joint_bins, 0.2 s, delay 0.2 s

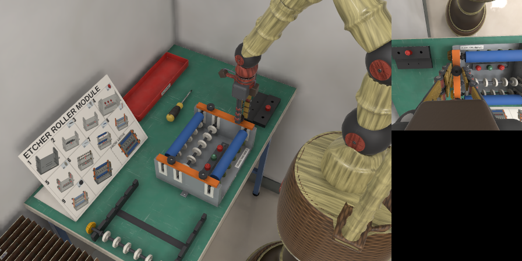R joints 19 4 41 109 0 25 161, 431 -136 140, 0 0 -100, -1 100 0, 27. Torso joints 361. Base. Camera 95 818 1232, 31 -57 -76, -88 -48 0

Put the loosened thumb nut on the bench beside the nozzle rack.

128 127 127 129 128 130 123 35 128 128 128 128
